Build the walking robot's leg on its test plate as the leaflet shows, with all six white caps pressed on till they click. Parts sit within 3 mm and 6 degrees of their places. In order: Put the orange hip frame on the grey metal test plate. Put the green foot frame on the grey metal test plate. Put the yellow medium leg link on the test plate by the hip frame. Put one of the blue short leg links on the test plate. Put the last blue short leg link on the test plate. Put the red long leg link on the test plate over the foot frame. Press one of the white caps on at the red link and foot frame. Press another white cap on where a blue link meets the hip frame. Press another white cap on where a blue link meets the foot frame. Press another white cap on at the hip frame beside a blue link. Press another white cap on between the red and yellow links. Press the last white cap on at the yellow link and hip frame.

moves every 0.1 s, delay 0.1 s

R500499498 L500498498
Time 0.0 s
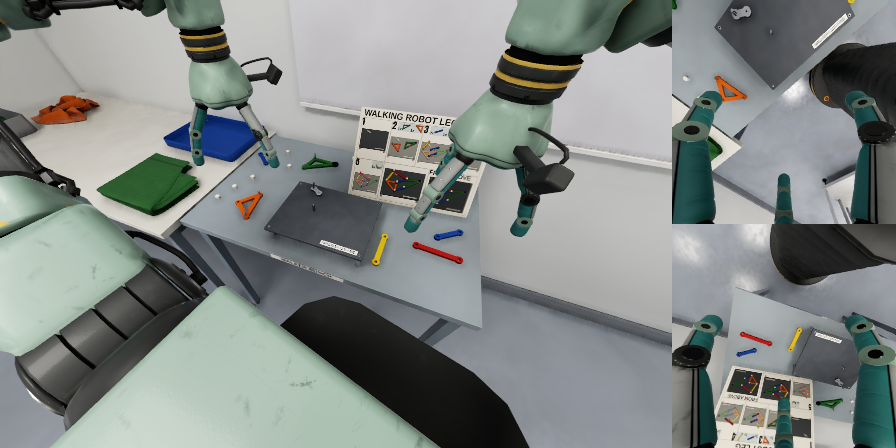C550 R544559307500600500416500554142t500418647i571541647m429541647e600522272 L453562349500600500584500446142t500582647i571459647m429459647e394508311 E533550

R507499494500502500500
R517499488500505500500
R533499478500509500500
R549499468500513500500
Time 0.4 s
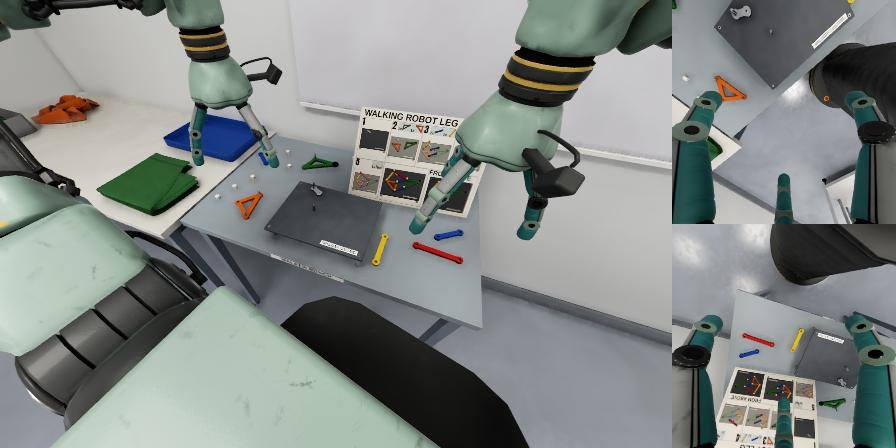C550 R546559306500600500417500556142t500418647i571541647m429541647e602522271 L453562349500600500584500446142t500582647i571459647m429459647e394508311 E533550

R562499459500516500500
R570499453500518500500 L501499498
R574499451500519500500
R575499450500519500500
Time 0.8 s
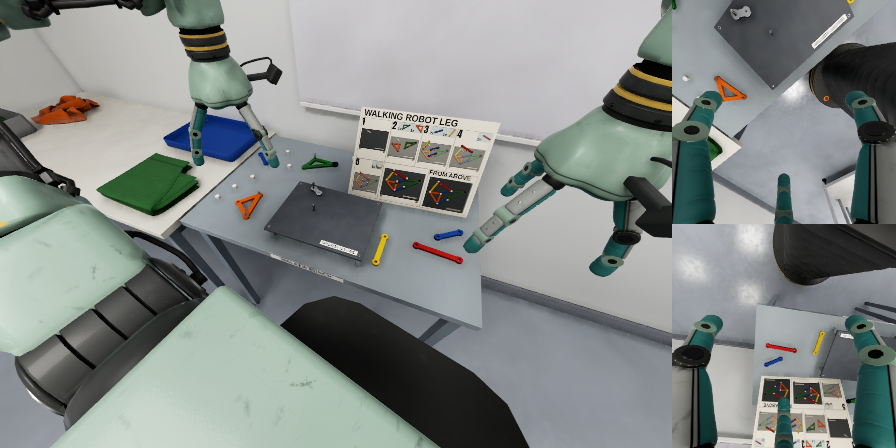C550 R563559296500600500427500568142t500418647i571541647m429541647e616524257 L453561349500600500584500446142t500582647i571459647m429459647e394508311 E533550

R575499450500519500500
R575499450500519500500
R574499450500518499500
R572499451499518499500
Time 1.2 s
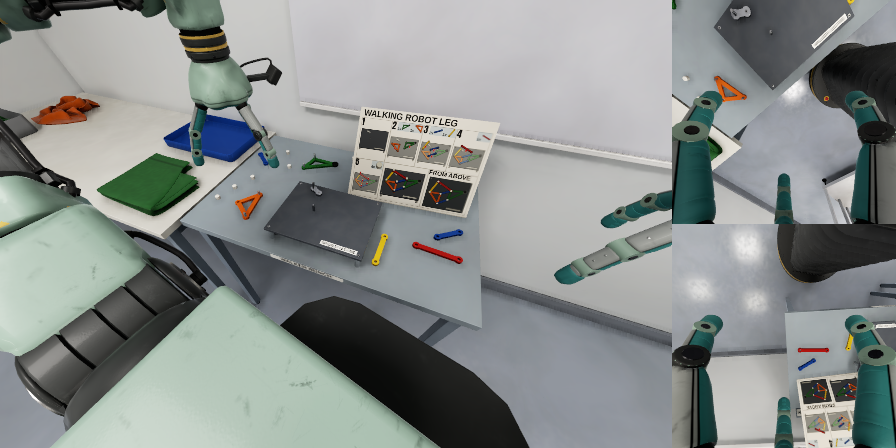C550 R589559279499600501444499583142t500418647i571541647m429541647e631526233 L453562349500600500584500446142t500582647i571459647m429459647e393508311 E533550

R563499457499515499500
R551499465499512500500
R535499476500508500500
hold
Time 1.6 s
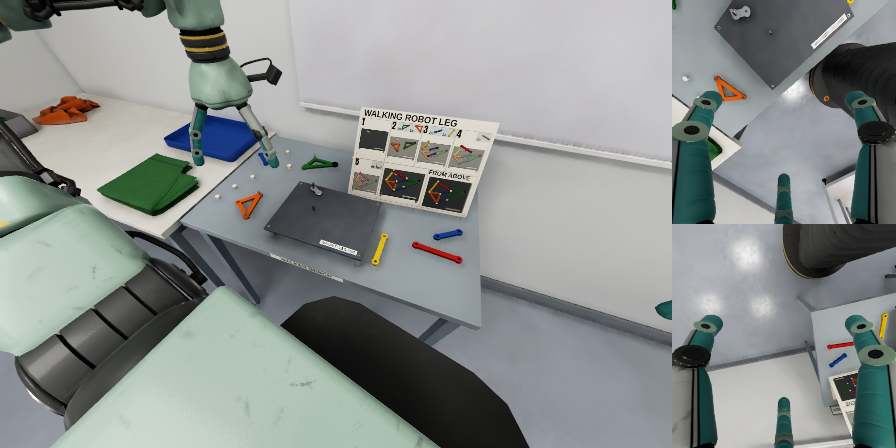C550 R607559268500600500457500590142t500418647i571541647m429541647e636527210 L453562350500600500584500446142t500582647i571459647m429459647e393508312 E533550

R508499493
hold
hold
hold
hold
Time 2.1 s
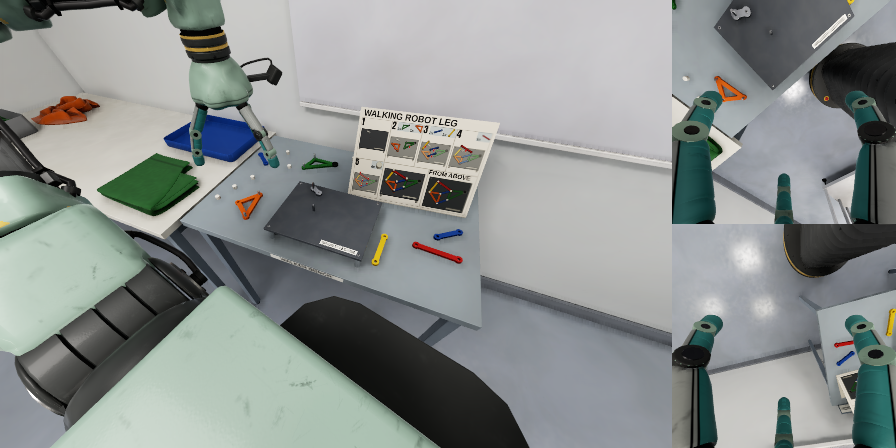C550 R612559264500600500461500592142t500418647i571541647m429541647e636528204 L453562350500600500584500446142t500582647i571459647m429459647e394508311 E533550

hold
L499498498
R499498499 L499497497
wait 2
R500498498
hold
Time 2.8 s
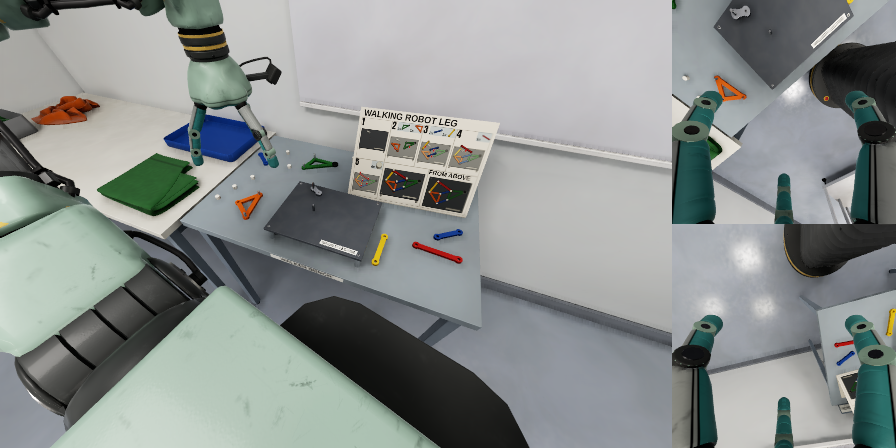C550 R612558264500600500461500592142t500418647i571541647m429541647e636528205 L453561349500600500584500446142t500582647i571459647m429459647e393508311 E533550

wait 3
L498499499500499500500
L495499500501497500500
L491499500501495500500
L487499500501492500500
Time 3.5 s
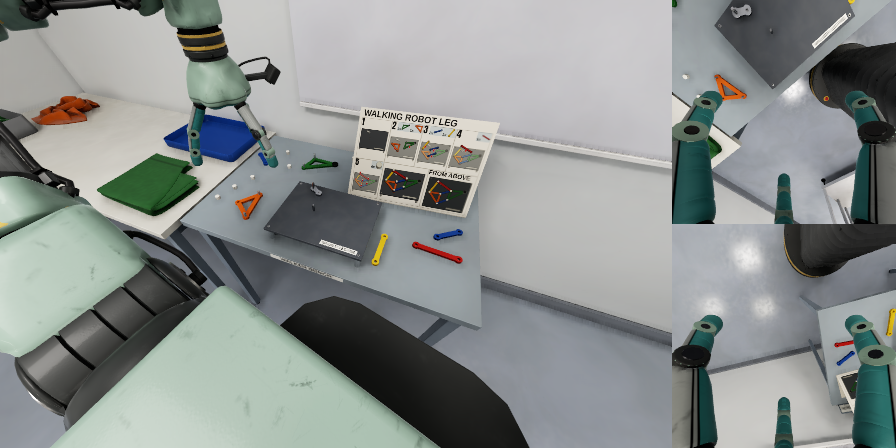C550 R612558264500600500461500592142t500418647i571541647m429541647e636528204 L452561349500600500585500448142t500582647i571459647m429459647e393508311 E533550

R499499499 L483499500501490500500
L480500501501487500500
L477501501501485500500
L474502500501482499500
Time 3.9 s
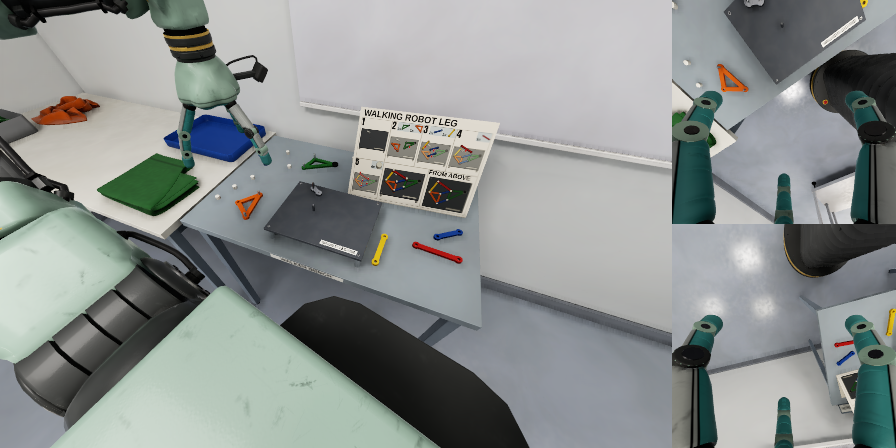C550 R612558264500600500461500592142t500418647i571541647m429541647e636528204 L448561350500600501590500456142t500582647i571459647m429459647e390511309 E533550

L472503500501480499500
L471505500501479499500
L472507499500478499500
L472510499499477499500e485523492
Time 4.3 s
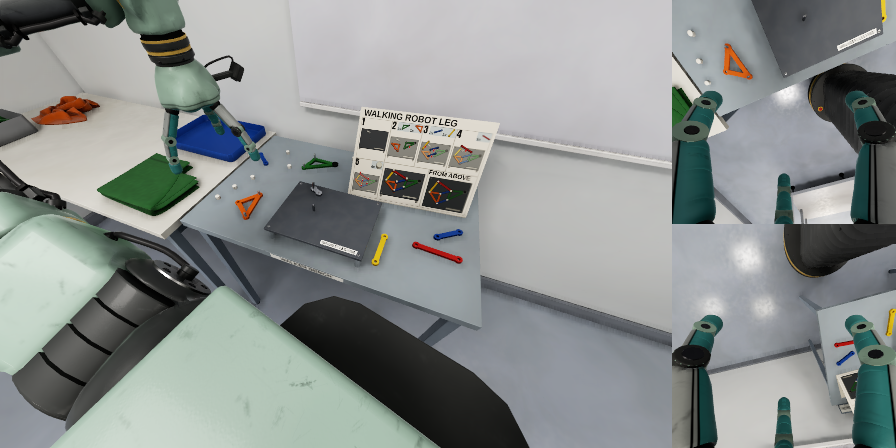C550 R612558264500600500461500592142t500418647i571541647m429541647e636528204 L439563350501600502597499475142t500582647i571459647m429459647e385516305 E533550

L474512499499476498500e485526493
L476514498498476498500e486530496
L479515499498476498500e488530498
L482517499498476498500e491531501
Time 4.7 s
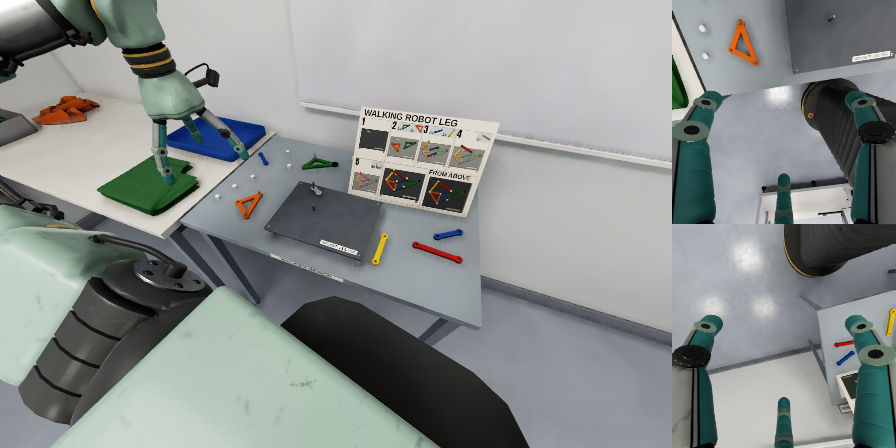C550 R612558264500600500461500592142t500418647i571541647m429541647e636528205 L430567350503600501600496504142t500582647i571459647m429459647e380524302 E533550

L486517500497476499500e493532504
L490518501497476499500e496531507
L495517502497477499500e498530509
L499516503497478499500e501528512
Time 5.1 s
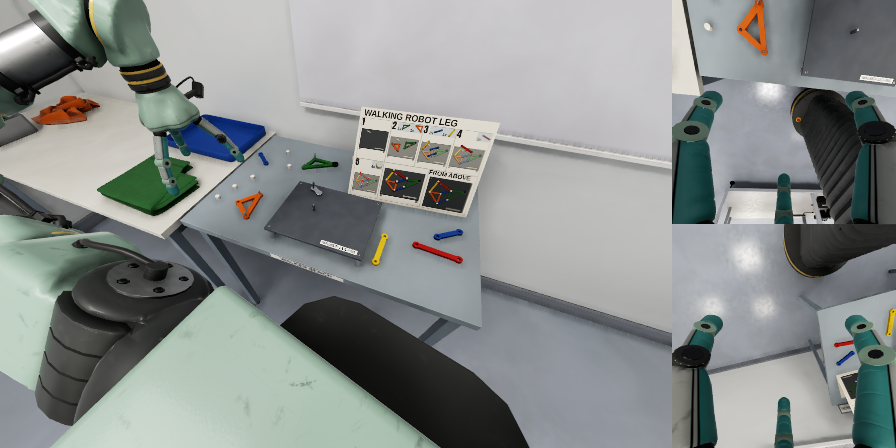C550 R612558264500600500461500592142t500418647i571541647m429541647e636528205 L426573351505600499595495531142t500582647i571459647m429459647e377534302 E533550

L502514503497480500500e503529515
L505513504497481501500e505527517
L507510505498482501500e508522519
L509508506498482502500e508518518
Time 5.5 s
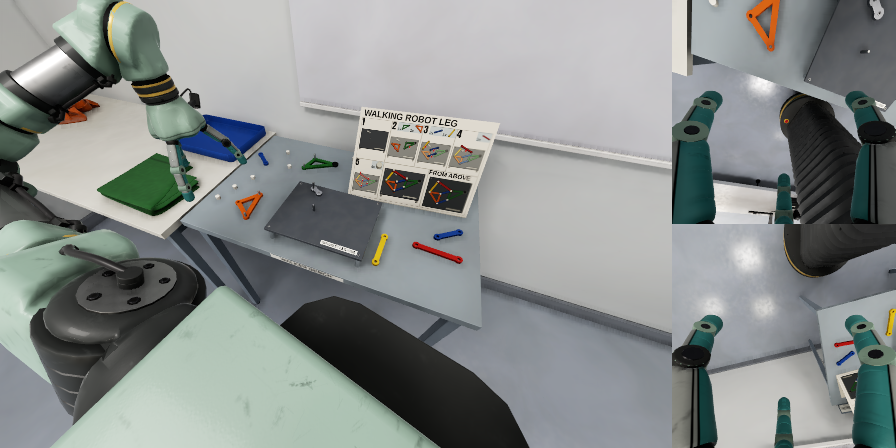C550 R612558264500600500461500592142t500418647i571541647m429541647e636528205 L426578352506600497586496551142t500582647i571459647m429459647e377543305 E533550

L510505507499483502500e509515520
L511503507500484502500e511511519
L512501507500486502500e511509518
L511499506500487503500
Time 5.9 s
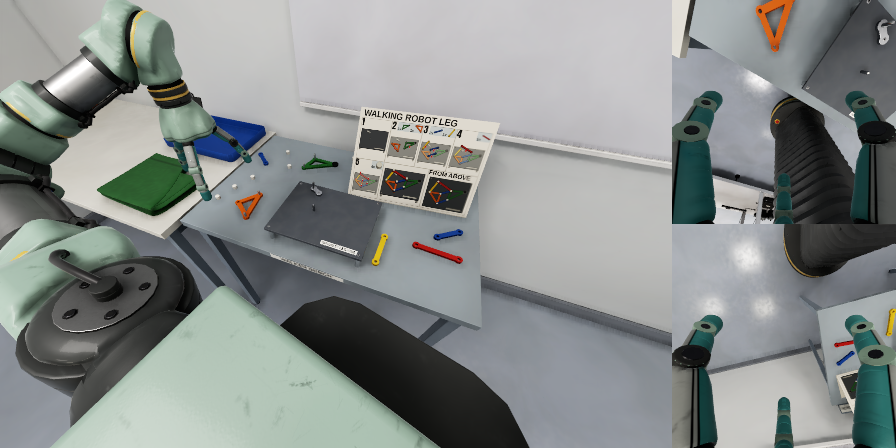C550 R612558264500600500461500592142t500418647i571541647m429541647e636528204 L429580354505600497576498565142t500582647i571459647m429459647e379548311 E533550

L511498505501488503500
L510496505501489503500
L509495505501490502500
L507495504501491502500
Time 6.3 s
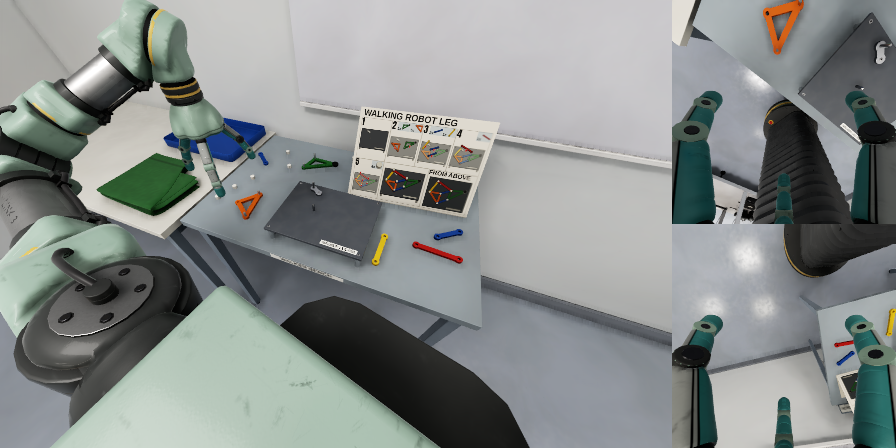C550 R612558264500600500461500592142t500418647i571541647m429541647e636527204 L432579357502600498566500576142t500582647i571459647m429459647e382549315 E533550

L506496503501492502500e508499509
L505496502501494501500e506498506
L504497501501496501500e505498505
L502497500e504499503
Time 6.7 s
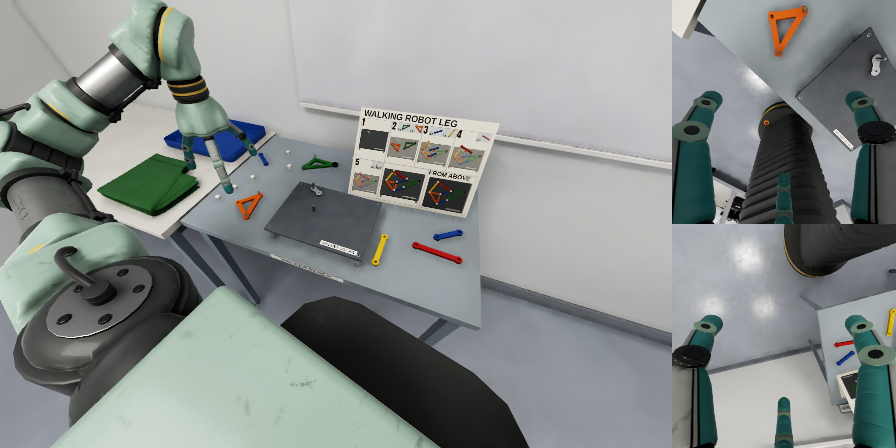C550 R612559264500600500461500592142t500418647i571541647m429541647e636528204 L434579358501600499559500581142t500582647i571459647m429459647e385550318 E533550

Le503500503
hold
hold
hold
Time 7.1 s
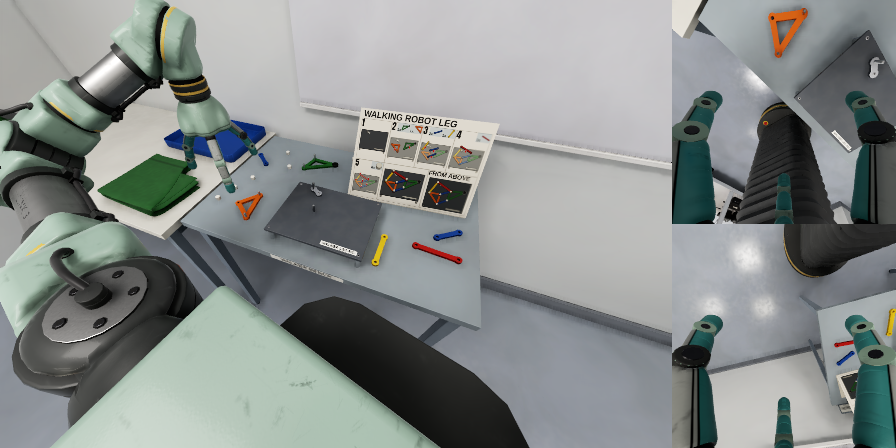C550 R612559264500600500461500592142t500418647i571541647m429541647e636528204 L435579359500600500558500581142t500582647i571459647m429459647e385550319 E533550

L500500499500499500500t500499500i499501500m501501500
L498504504501496500500t500491500i492505500m508505500
L496510510501492500500t500488500i490506500m510506500
L492519519500486500500t500489500i490505500m510505500
L488527527500480500500t500492500i491505500m510505500
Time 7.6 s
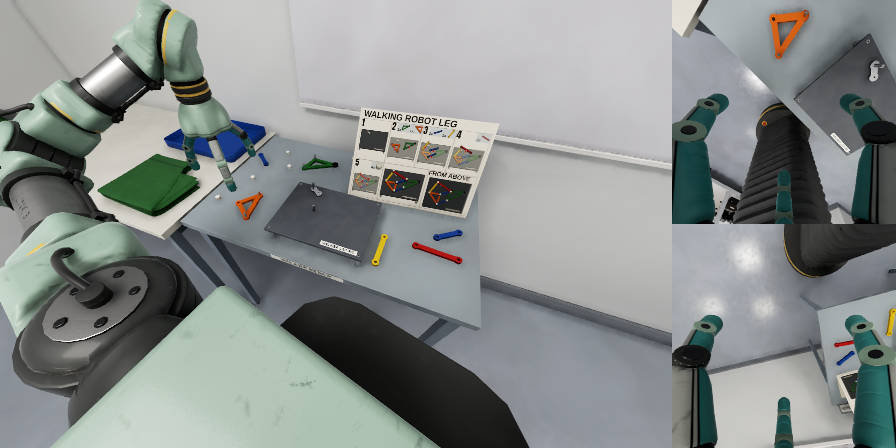C550 R612559264500600500461500592142t500418647i571541647m429541647e636528204 L434580360500600500555500583130t500574647i564464647m436464647e385550319 E533550

L485535534500477500500t500494500i490505500m510505500
L483541540501476500500t500495500i491506500m509506500
L482544542501475500500t500495500i491506500m509506500
L481546543501475500500t500493500i491505500m508505500
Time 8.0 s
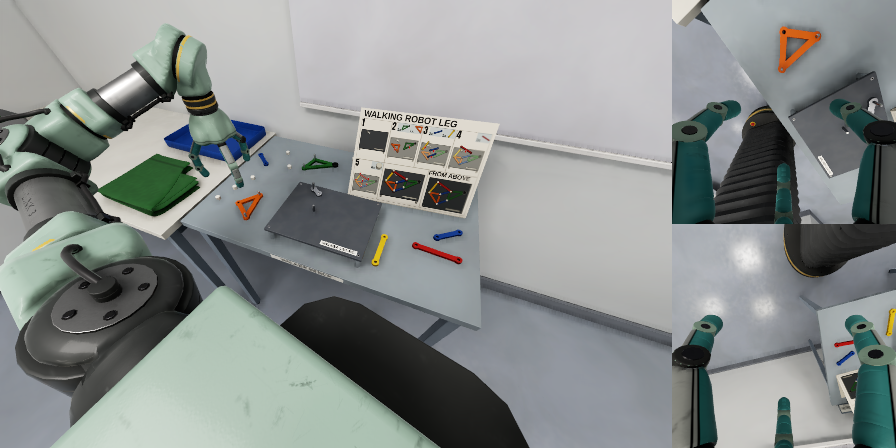C550 R612559264500600500461500592142t500418647i571541647m429541647e636528204 L431589368500600499538501592109t500565647i553469647m447469647e386551320 E533550

L482548541501475500500t500492500i496502500m504502500
L483551539501475500500t500491500i497502500m503502500
L484553536501475501500t500502500i499501500m501501500
L486555532501475501500t500495500i486508498m514508498
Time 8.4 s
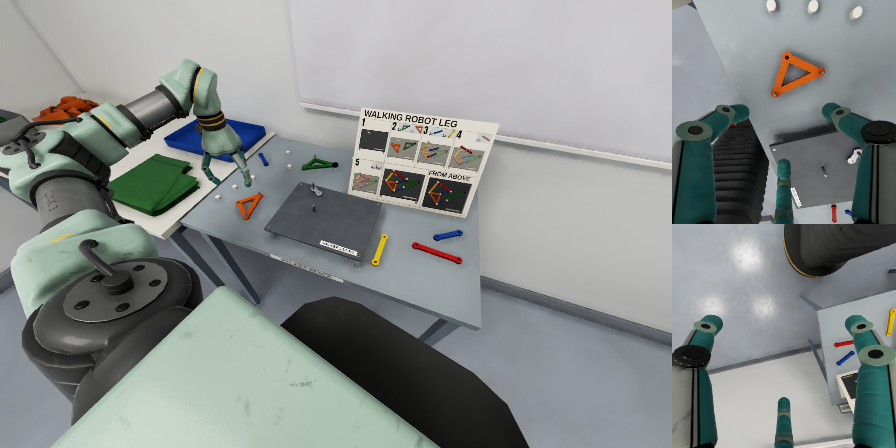C550 R612559264500600500461500592142t500418647i571541647m429541647e636528204 L425604382500600499512501599091t500556647i545474647m455474647e389555323 E533550

L488554526501476501500t500499500i499500500m501500500
L491551519501478500500t500496499
L495543511501482500500t500497499
L497533505501486500500t500498500
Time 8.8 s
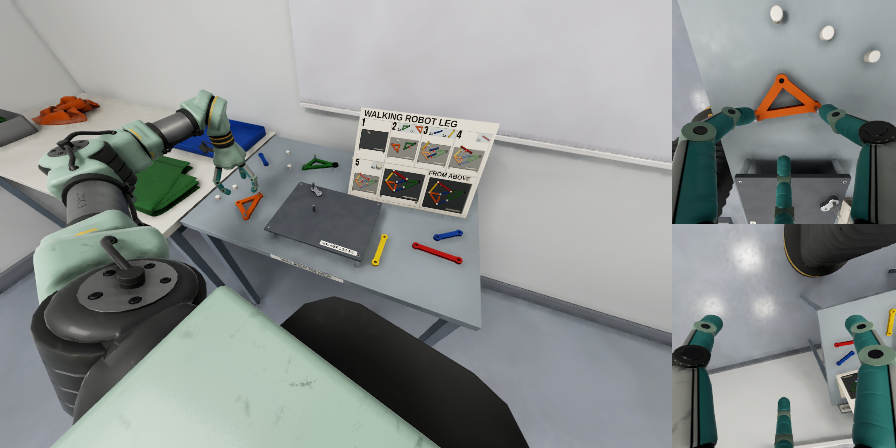C550 R612559264500600500461500592142t500418647i571541647m429541647e636528204 L421621392500600499485501599080t500553647i539477647m461477647e394561328 E533550

L499520502
hold
hold
hold
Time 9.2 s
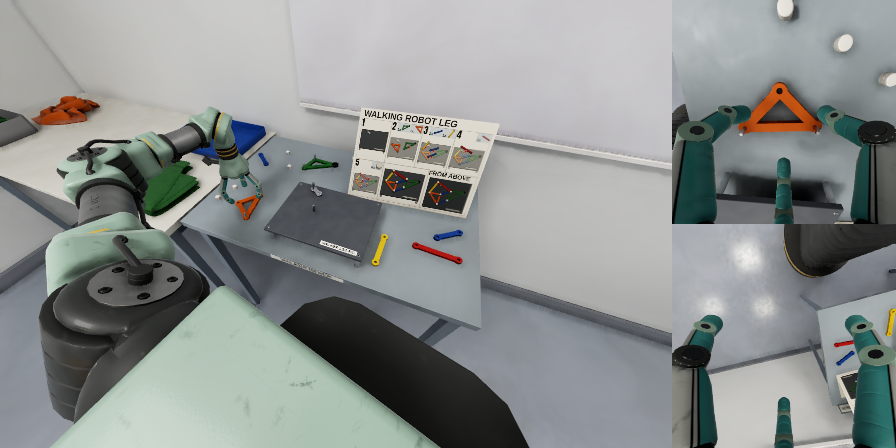C550 R612559264500600500461500592142t500418647i571541647m429541647e636528204 L419632395500600500470500596084t500550647i543475647m457475647e396564329 E533550

hold
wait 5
L497503497
L495509495
L495514495
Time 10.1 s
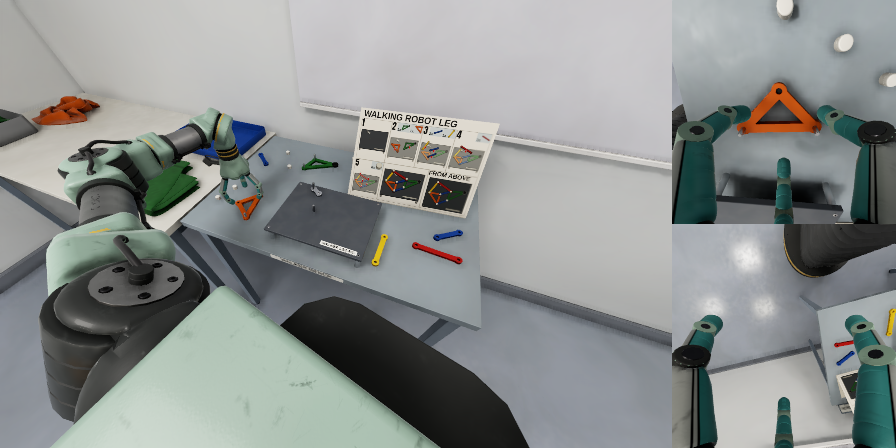C550 R612559264500600500461500592142t500418647i571541647m429541647e636528204 L419633395500600500470500595084t500550647i543475647m457475647e395565329 E533550

L497517496
L499517498
L500515498
L500510499
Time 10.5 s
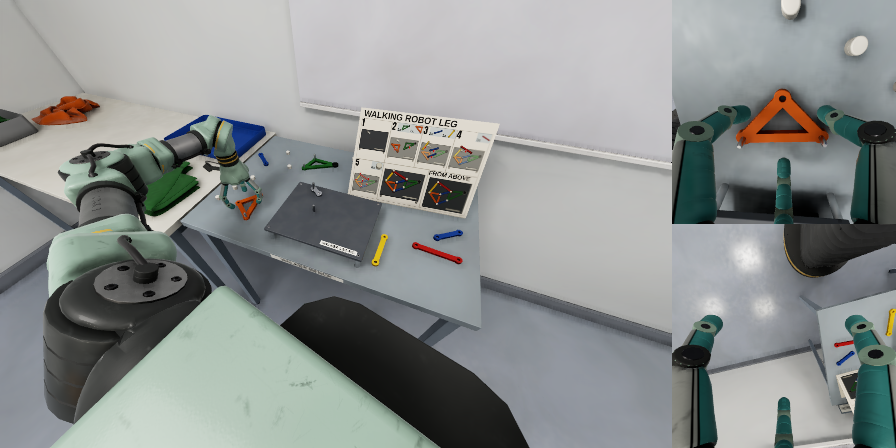C550 R612559264500600500461500592142t500418647i571541647m429541647e636528204 L418638394500600500470500595084t500550647i543475647m457475647e395566328 E533550

hold
hold
hold
hold
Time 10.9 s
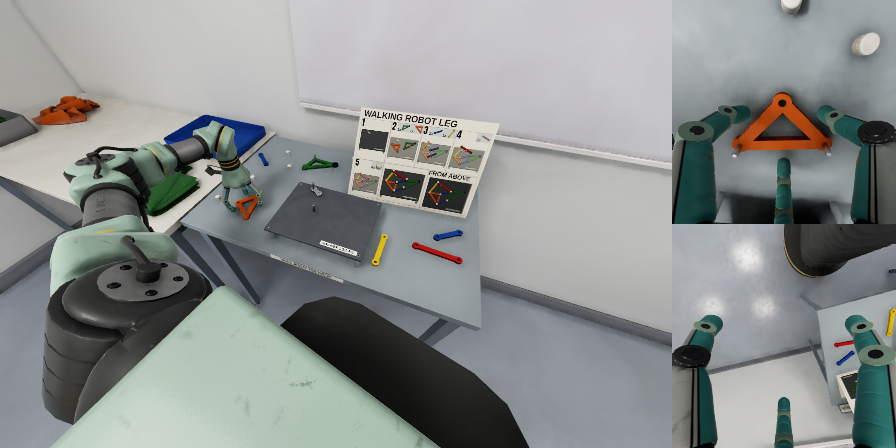C550 R612559264500600500461500592142t500418647i571541647m429541647e636528204 L418641394500600500470500595084t500550647i543475647m457475647e396567328 E533550

L500500498
L500502498
L500503499
L500504499
L500504499
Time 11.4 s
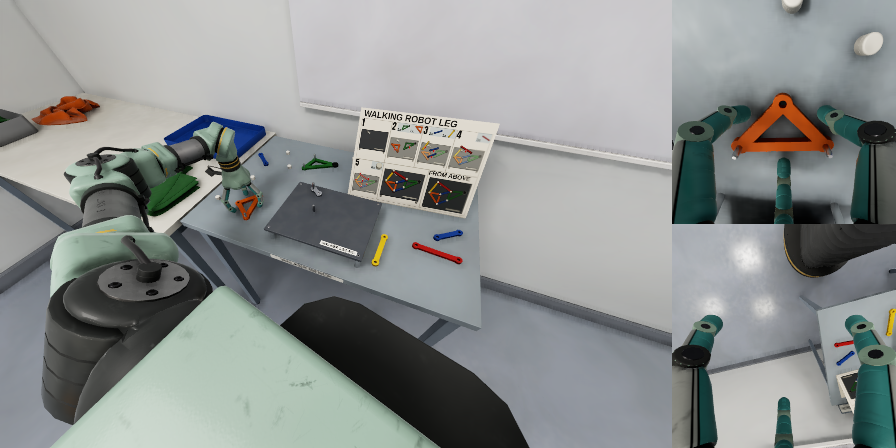C550 R612559264500600500461500592142t500418647i571541647m429541647e636528204 L418642394500600500470500595084t500550647i543475647m457475647e396568328 E533550

L500505498
L500505498
L500498499
L500498499
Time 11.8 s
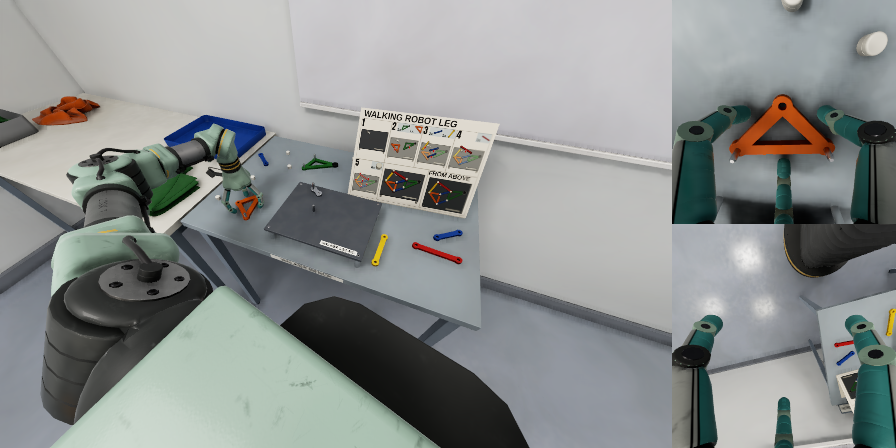C550 R612559264500600500461500592142t500418647i571541647m429541647e636528204 L418643394500600500470500595084t500550647i543475647m457475647e396568329 E533550

hold
hold
hold
hold
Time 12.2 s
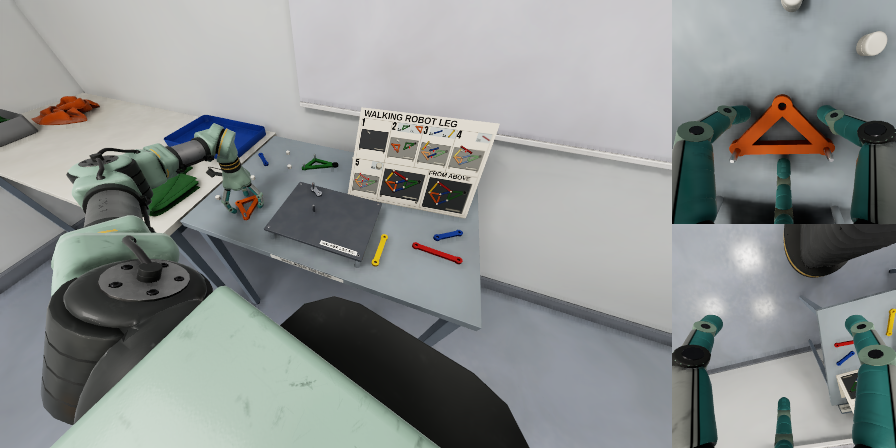C550 R612559264500600500461500592142t500418647i571541647m429541647e636528204 L418643394500600500470500595084t500550647i543475647m457475647e396568329 E533550

L501499498t500498500i498502500m502502500
L501499498501499500500t500495500i496503500m504503500
L501500498
Lt500495500i496502500m504502500
L500501499t500496500i495502500m504502500
